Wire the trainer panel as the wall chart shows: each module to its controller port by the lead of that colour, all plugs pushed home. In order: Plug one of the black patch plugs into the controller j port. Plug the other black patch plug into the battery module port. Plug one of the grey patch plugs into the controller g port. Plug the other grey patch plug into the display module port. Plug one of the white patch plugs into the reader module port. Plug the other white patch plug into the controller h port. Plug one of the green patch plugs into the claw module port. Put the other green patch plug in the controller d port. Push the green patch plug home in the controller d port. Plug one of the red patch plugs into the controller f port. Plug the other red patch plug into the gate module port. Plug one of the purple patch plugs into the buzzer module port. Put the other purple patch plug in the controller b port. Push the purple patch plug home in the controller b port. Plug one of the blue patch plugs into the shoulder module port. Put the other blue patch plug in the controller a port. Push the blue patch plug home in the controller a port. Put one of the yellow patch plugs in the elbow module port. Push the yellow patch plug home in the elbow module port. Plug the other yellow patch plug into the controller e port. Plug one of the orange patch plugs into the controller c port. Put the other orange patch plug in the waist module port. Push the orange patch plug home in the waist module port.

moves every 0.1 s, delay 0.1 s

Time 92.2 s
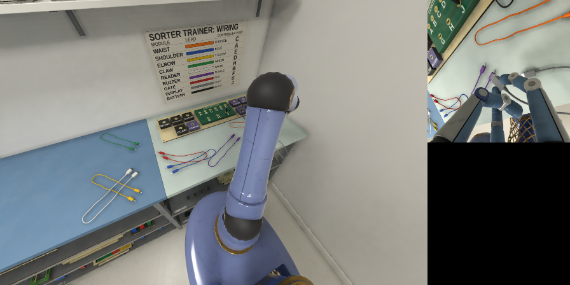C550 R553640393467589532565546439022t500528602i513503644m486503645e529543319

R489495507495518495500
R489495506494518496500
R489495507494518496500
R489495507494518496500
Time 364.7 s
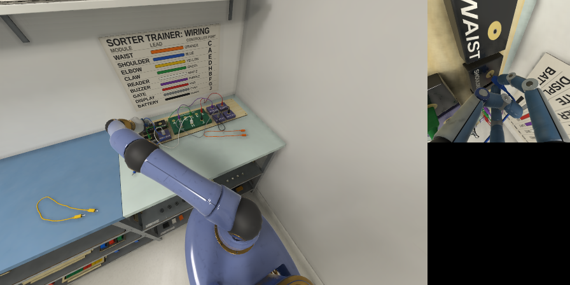C550 R395649410504564577504423564018t500528602i512500643m489500643e450586309

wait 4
R500503500
R500506499
R500508499
R500508500
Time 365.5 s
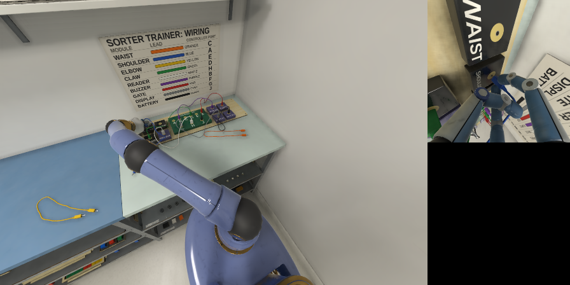C550 R395650409504564577504423564018t500528601i512500643m489500643e449586309

R500508500500500500500
R501509500
R501511500
R501511501
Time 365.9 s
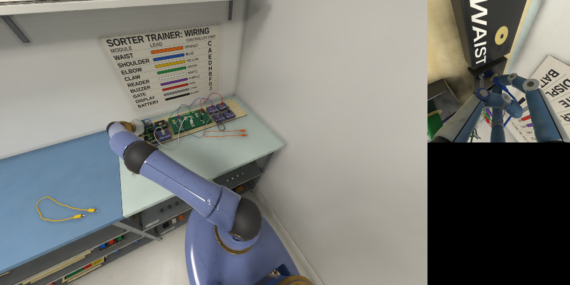C550 R395652409504564577504423564018t500528601i512503644m489502643e449587308

hold
R501507501
hold
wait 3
R500501501
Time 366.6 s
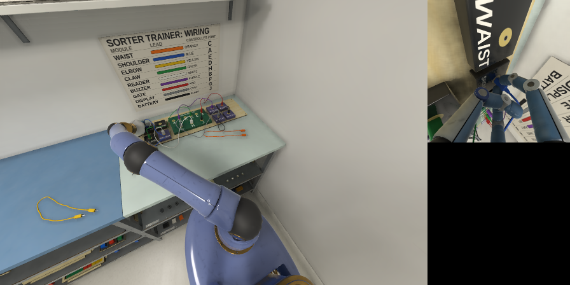C550 R395653409504564577504423563018t500528601i512503644m490503643e448588308

R500496501
R500496501
hold
hold
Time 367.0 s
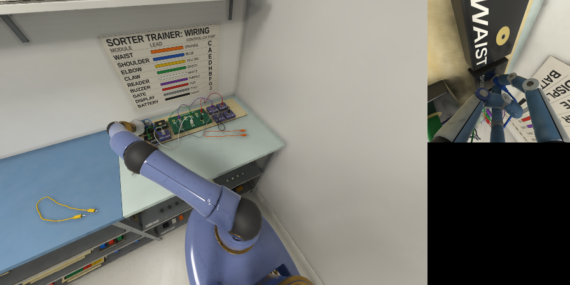C550 R395652409504564577504423564018t500528601i512501643m489501643e449587308

hold
Rt500500499i506504499m494504499
hold
Rt500500501i506504499m494504499
Ri507504500m494504500
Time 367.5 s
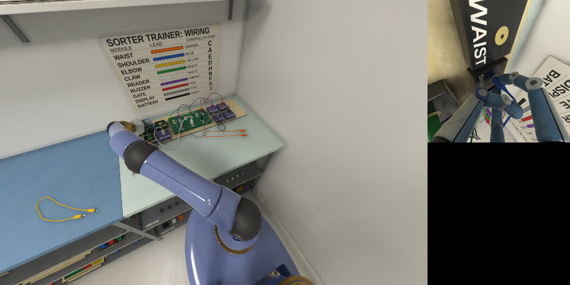C550 R395652409504564577504423564024t500528600i516503642m485503641e449587308

Ri502504502m497504503
Rt500500498i498503503m502503503
Rt500499497i495501502m505501502
Ri496501502m504501502
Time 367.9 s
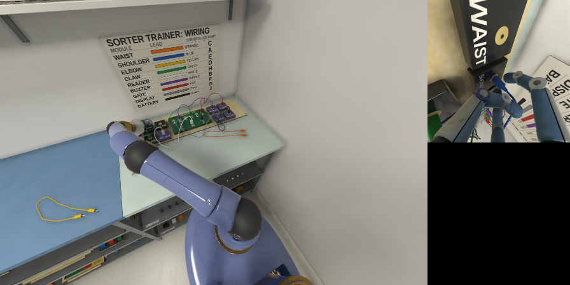C550 R395652409504564577504423564029t500528601i518508645m483507644e449587308

Rm501501502
hold
Rt500500501
Ri500500501
R500498499t500501502
R500490490t500501502
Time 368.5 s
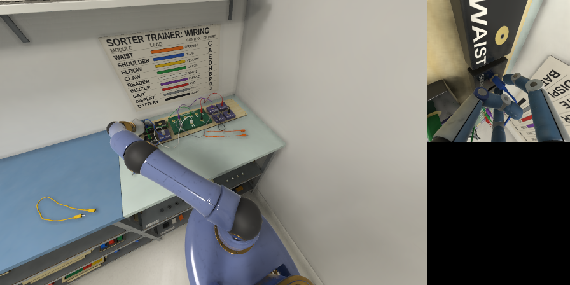C550 R395652409504564577504423564026t500527600i515508646m485508646e449587308

R501481480t500501502
R502473471497500500500
R503470468493501500500
R503474473487502501500
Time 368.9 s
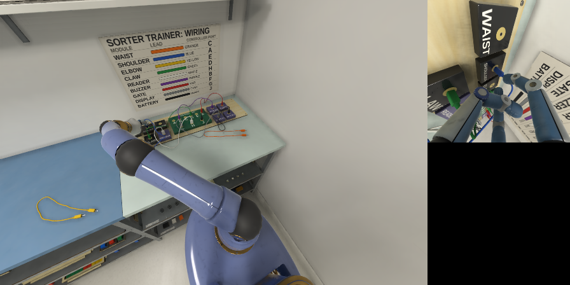C550 R396644400503566575504425566027t500529602i515508647m485508646e450579302

R502481479482503501500
R501487484480503501500
R501489485480503501500
R503490485480503502500
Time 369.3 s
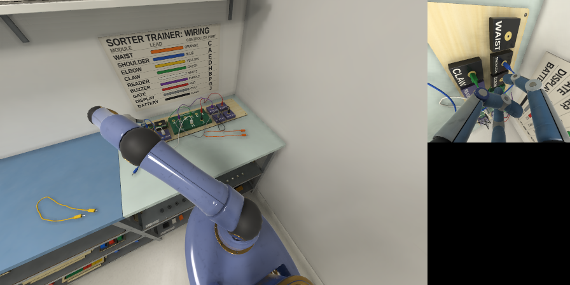C550 R397636391505582557508443581027t500528602i515508647m485508646e456571305

R504492486479503502500
R505493487479502503500
R505494487480502503500
R505495486480503503500
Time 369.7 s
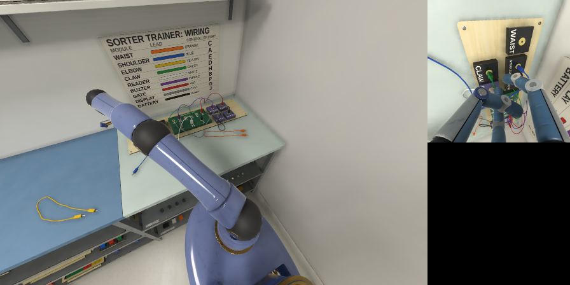C550 R398634384503595532512468594027t500529602i515508647m485508646e460572313

R505496486480503503500
R505497487479502503500
R506498486479502503500
R506500485480503503500
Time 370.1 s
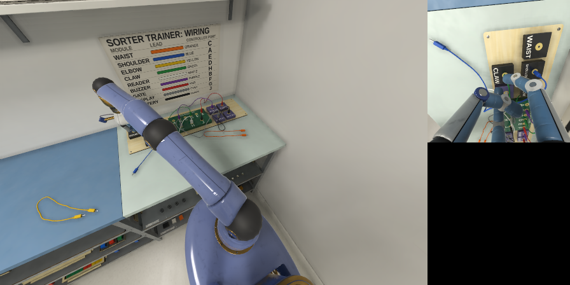C550 R400632378500600505516495599027t500529602i515508647m485508646e461578322

R507501484480503504500
R507503484480502504500
R508504484480502504500
R508506484480503504500
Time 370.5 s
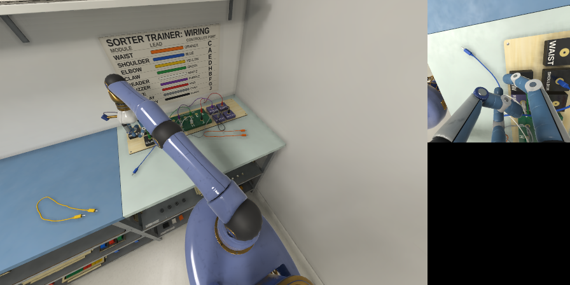C550 R402633371494597478519523595027t500528602i515508647m485508646e463586329

R508507484480503504500
R507510486480502504500
R506510488480502505500
R506511489480503505500
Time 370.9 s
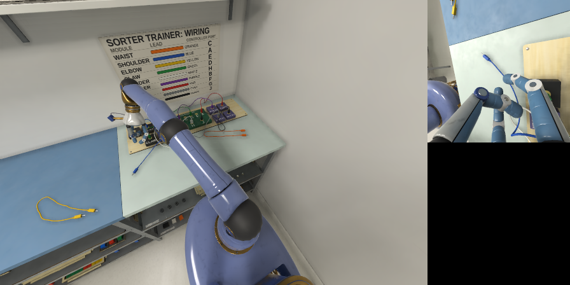C550 R404636364488587452521549585027t500529602i515508647m485508646e467588334

R506513488480503505500
R504518489481502506500
R503522490482502506500
R502524491487502504500
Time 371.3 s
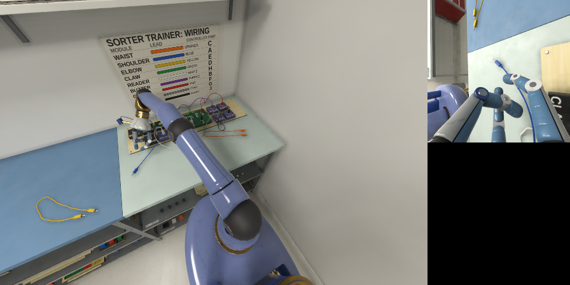C550 R406642358480569431518572567026t500528602i515508647m485508646e472593340

R501523492493501502500
R501515495497500501500
hold
R500500500
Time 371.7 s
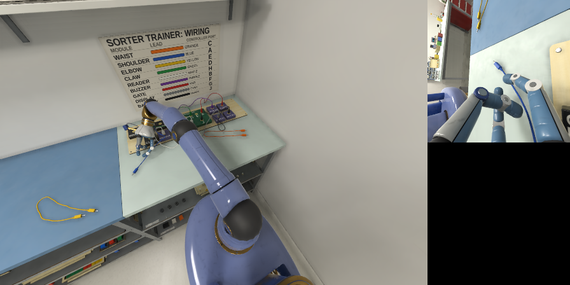C550 R407650356477561424517579559027t500529602i515508647m485508646e474597342

hold
hold
hold
Ri498499500m502499500
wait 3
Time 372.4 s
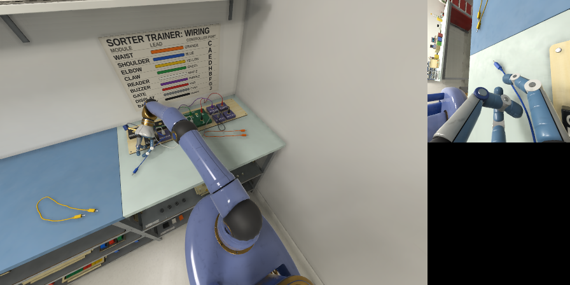C550 R406649356477561425517579559025t500529602i514508647m486508646e474597342

hold
hold
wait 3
R497505490
R493510481500501500500
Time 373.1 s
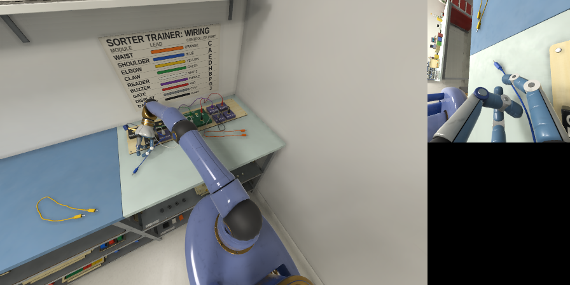C550 R406649356477561425517579559024t500529602i514507647m486507646e474597342

R492511476
R493510477
R493511478
R492513479
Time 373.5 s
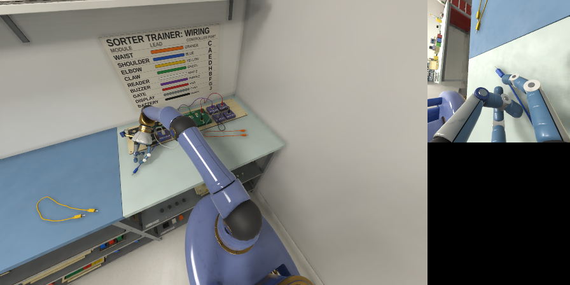C550 R403654347477561425518579559024t500528602i513507647m487507646e474590340

R495512485
R498510492
R500508497500501500500
R499506498
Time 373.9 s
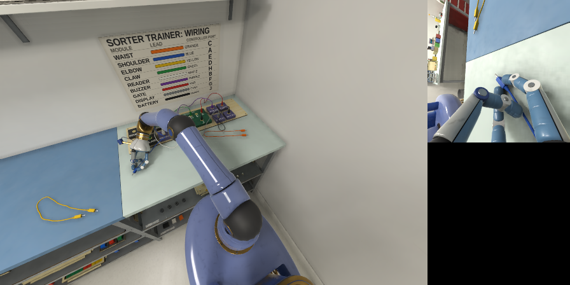C550 R401659340477561425518579559024t500529602i513507647m487507646e473588338

R500504499i500502500m500501501
Ri500505501m500504502
Ri501508501m499507503
Ri502511502m498511504
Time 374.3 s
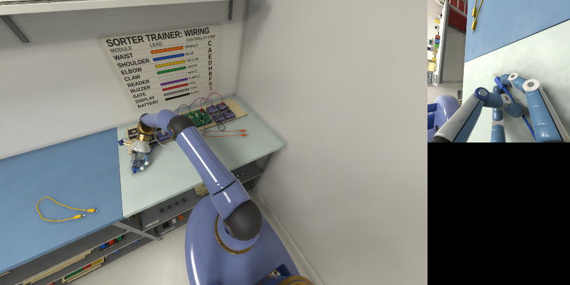C550 R401660340476561425518579559021t500528602i513505646m487504646e473588339

Ri502513502m497513503
Ri485496492m515496492
Rt500499498
Rt500499497i487495493m513495493
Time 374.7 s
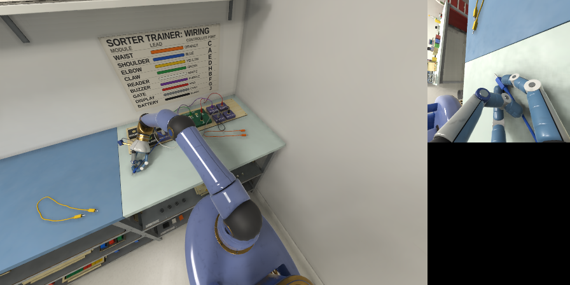C550 R401660340476561425518579559021t500528602i512507645m489506646e472588339

Ri489499495m512499495
Ri489501496
Rm512501495
Rt500500501
hold
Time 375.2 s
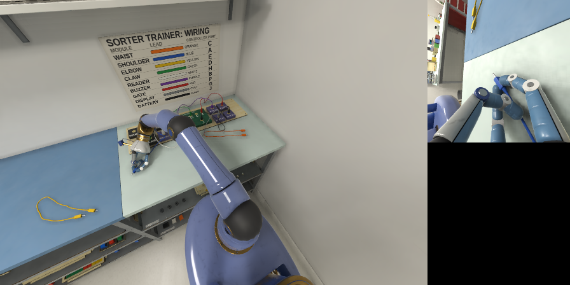C550 R401661340476561425518579559017t500527599i511504644m490503645e473589339

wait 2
Rt500501502i486495492m514495492
Rt500500499
Rt500500498
hold
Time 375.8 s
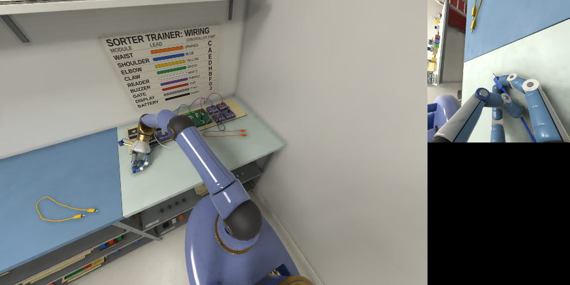C550 R401661340476561425518579559017t500528601i511502644m490501644e473589339

Ri487498493m514499493
hold
Rt500500501
hold
hold
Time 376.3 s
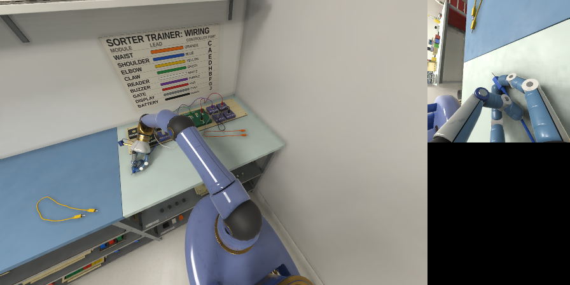C550 R401661340476561425518579559017t500528599i511501643m490500644e473589339

R500487501
R501472502
R504459506503499499500
R506454511506498498500
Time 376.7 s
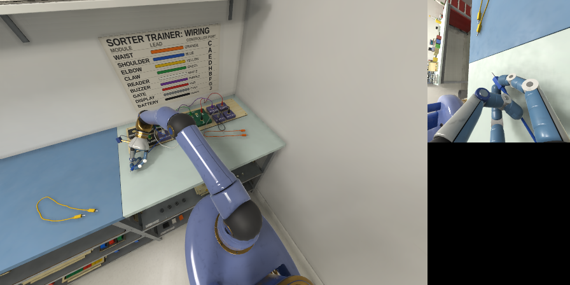C550 R401653340476562425518579559016t500528600i510501643m490500644e473586338

R505454514511497496500
R505458515516497495500
R505465516518497494500
R507470516518496494500
